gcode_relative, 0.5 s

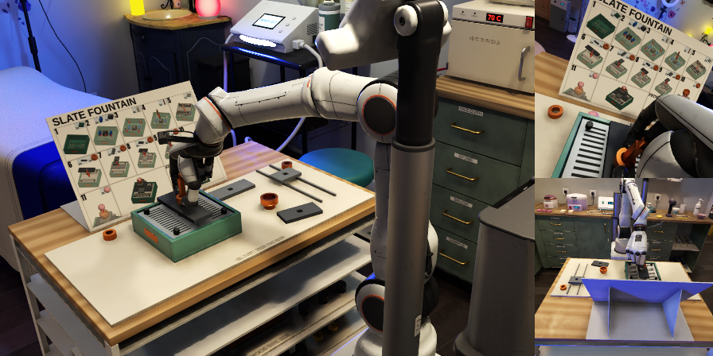R 624 71 91, 5 16 -99, 95 -30 0, 13, tips 24 42 154, 25 89 156, 9 64 89, -15 61 79, -32 59 72. Base. Camera -448 727 740, 68 -59 -43, -67 -74 -5

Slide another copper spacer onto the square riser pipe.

G91 G1 X0.3 Y0.1 Z-8.5 A0.0 B0.0 C0.0 S0.0
M100 (thumb) -1.1 -4.0 0.7
M100 (index) -1.3 2.5 0.6
